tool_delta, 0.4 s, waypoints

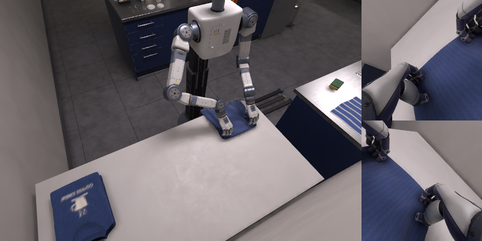R 314 1161 750, 0 100 0, 58 0 -82, 28, tips 15 24 125, 20 67 124, 4 68 125, -12 63 121, -28 65 110. L 487 1160 837, 0 100 0, -34 0 94, 37, tips 15 -21 125, 21 -73 126, 4 -73 126, -13 -74 122, -28 -76 109. Base. Camera 1183, 0 81 59, 100 0 0

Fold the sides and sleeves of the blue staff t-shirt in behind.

R500498463500500500511t500495500i501507501m500506500r500511500l501511500 L500501463500500500506t500503500i500497500m500497500r500498500l500498500 B500500500
